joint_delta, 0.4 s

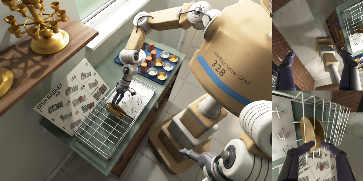R joints 46 57 -76 97 -27 -28 80, 475 -330 1007, 57 17 -81, 74 33 59, 16, tips 0 -16 146, 0 16 146. L joints 130 6 -120 71 -82 45 -124, 441 172 1338, 0 0 -100, 0 -100 0, 126, tips 0 75 146, 0 -74 147. Torso joints 732. Base. Camera 614 93 1848, -30 -44 -85, -84 55 1

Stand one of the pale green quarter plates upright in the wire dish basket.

R566598501624374506565502t500499500i500501500 L501499499498499502499500 T499 B500500500
